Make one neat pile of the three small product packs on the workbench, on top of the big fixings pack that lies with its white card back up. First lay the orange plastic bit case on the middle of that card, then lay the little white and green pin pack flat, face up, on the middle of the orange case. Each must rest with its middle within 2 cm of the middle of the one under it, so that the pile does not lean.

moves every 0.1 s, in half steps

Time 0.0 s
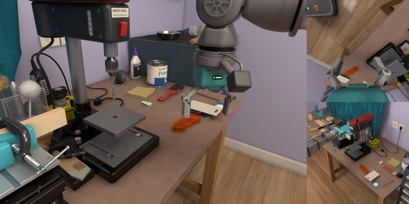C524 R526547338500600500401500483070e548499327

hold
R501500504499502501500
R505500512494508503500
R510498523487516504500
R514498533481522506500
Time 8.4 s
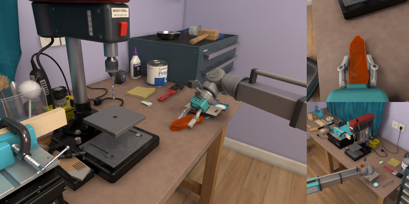C524 R530591410438563454440500580038e574560411

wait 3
R500494500
R500484500e500484500
R500472500e500474500
R500470500e500472500
R500480500e500482500
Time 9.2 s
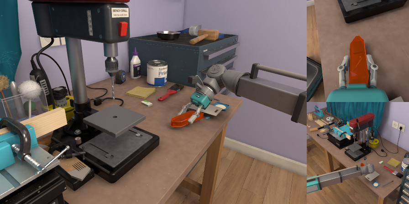C524 R530587410438563454440500580038e574556411

hold
hold
R500492500497500506500
R501482501493502510500
R507476507490510515500
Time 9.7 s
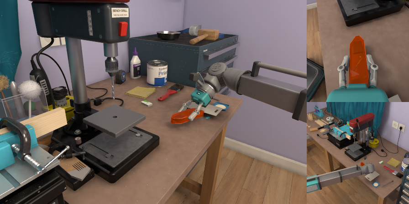C524 R530584410435560453441500581038e575555412

R511474515490520515500
R515480519492528512500
R519490523497534506500
R522496526499536501500
R520498528500536500500
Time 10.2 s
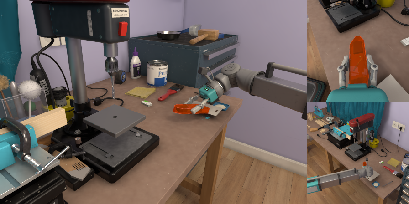C524 R534580416420552469463500593038e585555409

R520500528500538500500
R522500529500538500500
R522500529500538500500
R520500528500536500500
R522500526500536500500
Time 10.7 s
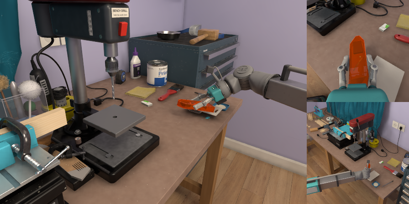C524 R540580423414552497497500600038e593555403

R522500526500536500500
R523500528500538500500
R523500528500538500500
R523500528501538499500
R522500526501536499500
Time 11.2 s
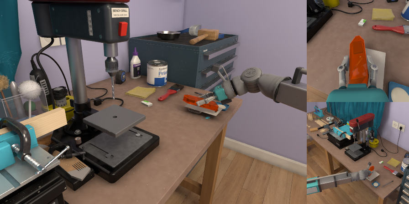C524 R545580430418552523528501596038e598555396

R520502525499536499500
R520504525499534499500
R518510522497528494500
R515516516496522490500
R508520509493512487500
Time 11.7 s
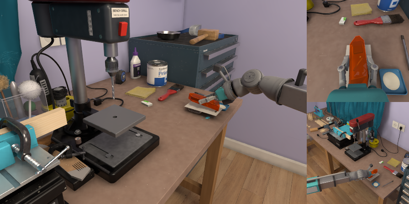C524 R551582437431556546556500583038e597555392

R503520503492504488500
R500516500492502491500
R500510500495500494500
R500506500499500496500
hold
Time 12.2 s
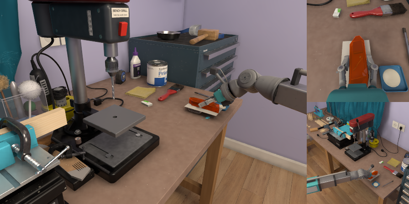C524 R551586438437563545558500581038e595555394

hold
hold
R500500500500500500518
hold
hold
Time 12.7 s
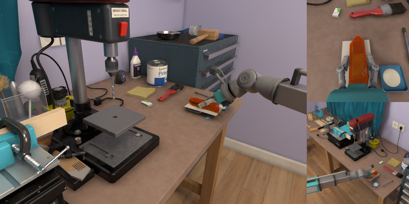C524 R551586437437563545558500581044e595555394

hold
hold
hold
R500496500503500503500
R500488500504500507500
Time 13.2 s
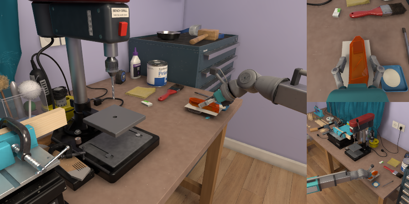C524 R551586438437562546558500581056e595555393

R481482504508500512500
R449476509511502515500
R420476517511504515500
R406482522507504510500
R400486525505504509492
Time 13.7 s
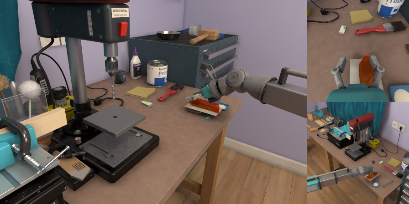C524 R536580441431552551560500580056e583555395

R400488522505504506500
R400488522505504506500
R397488522505504506500
R404488520504504507500
R410488518504504507500
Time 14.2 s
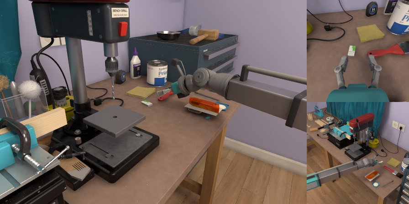C524 R509577447431546556563500578048e558555400

R426490517504504504500
R449494512503502503500
R471496507
R490498501501500501500
R499498499
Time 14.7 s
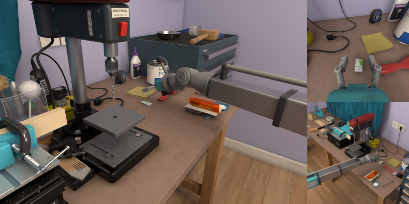C524 R497576450431543558564500577048e547555402

hold
hold
R500504500
R500518500e500518500
R500534500e500534500
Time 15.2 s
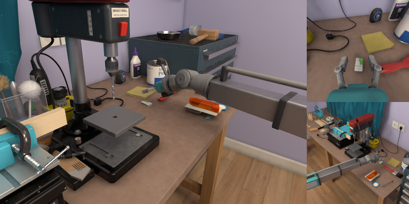C524 R497578450431542558564500577048e547557402

R500542500e500542500
R500540500e500540500
R500526500e500528500
hold
hold
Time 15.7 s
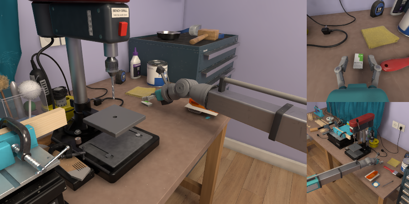C524 R497585450431542558564500577048e547565402

hold
R500500500
hold
R499502501499500499500
R496508504496500496500
R494514505493500493500
R493520507493502490500
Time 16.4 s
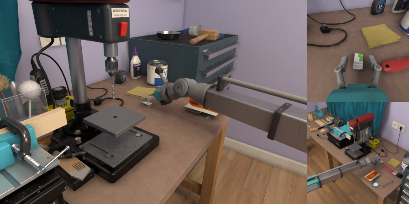C524 R496587450432545557564500577048e546565404

R493522504492500488500
R494520503490500490500
R500514503493500493500
R499510501496500496500
R500506500497500497500
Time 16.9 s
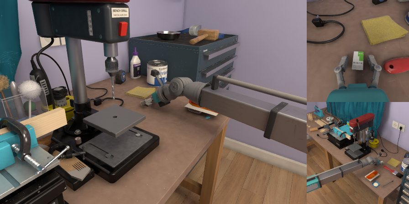C524 R495591451436555554565500576048e542565406

hold
hold
R500500500500500500460
R500500500500500500460
R500500500500500500460
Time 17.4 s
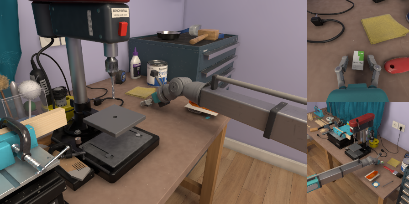C524 R495592451437556554565500576044e542565406

R500500500500500500460
R500500500500500500463
hold
hold
hold
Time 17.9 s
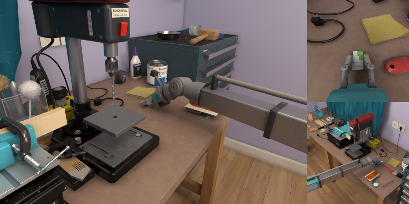C524 R495592451437556554565500576025e542565406

hold
hold
R500496500
R500484500e500486500
R500468500e500470500
R500456500e500460500
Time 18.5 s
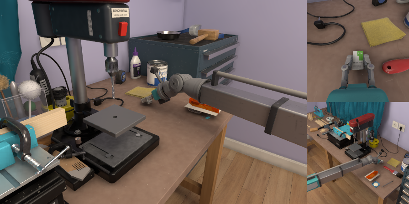C524 R495587451437556554565500576025e542561406

R500454500e500456500
R500462500e500464500
R500480500e500480500
R500494500
hold
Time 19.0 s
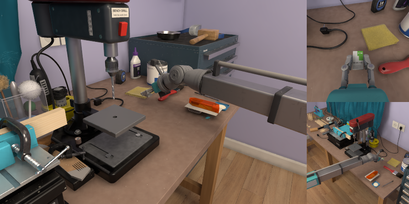C524 R495581451437556554565500576025e542554406

hold
hold
R500490500504500504500
R504480499508500509500
R529472493512498513500
R557470485512496516500
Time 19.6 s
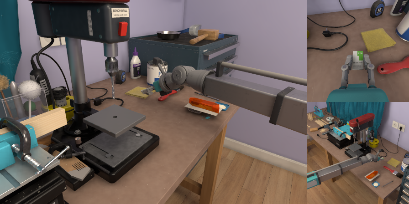C524 R497578451433549556564500577025e546554404

R584478479508494512500
R594492475503494503500
R601498474500492500500
R601500474500492500500
R603500476500492500500
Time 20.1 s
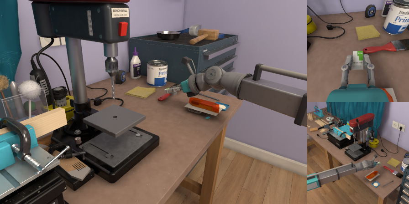C524 R519575445428544554560500580025e572554398

R601500474500492500500
R600500475500492500500
R591502478499494499500
R579510482497496494500
R561518484495496488500
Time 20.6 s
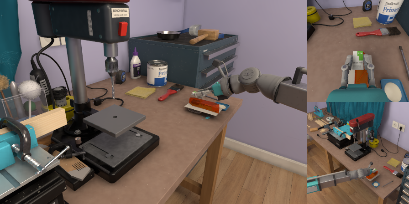C524 R548576438425545548554500584025e596554392

R533522491492496486500
R513522496491498487500
R500518500493500490500
R500512500496500493500
hold
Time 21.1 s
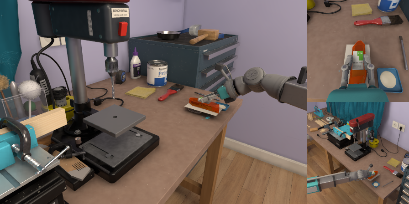C524 R552581437429556544553500585025e598554393

R500502500
hold
hold
R500500500500502500519
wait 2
R500500500
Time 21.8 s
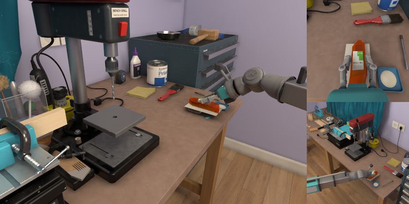C524 R552581437430556544553500585038e598554393

hold
hold
R501496499503498503500
R503490497504498507500
R515480489507500513500
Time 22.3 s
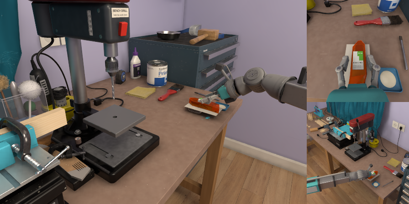C524 R552580436428554544553500585044e599554393

R532470476511500517500
R551468458511500517526
R564476446508500512500
R572484439505500509500
R573490435
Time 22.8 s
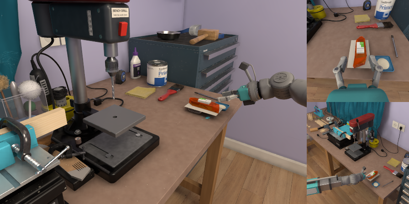C524 R566574425422541548553500585055e615554379

R569494439501500501500
R563496444501500501500
R551498455
R535500470501500501500
R518500484
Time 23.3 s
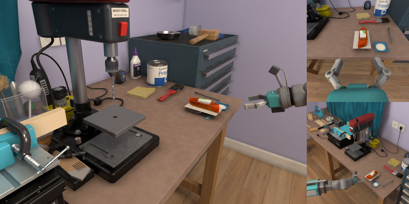C524 R581573411422539549553500585070e629554364

hold
hold
hold
hold
hold
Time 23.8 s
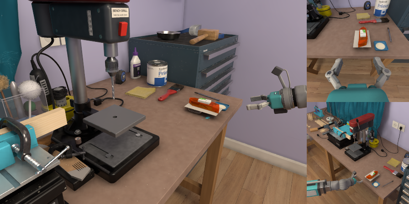C524 R582573411422539549553500585070e630554364

hold
hold
hold
hold
hold
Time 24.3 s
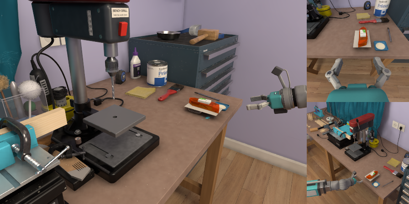C524 R582573411422539549553500585070e630554364

done
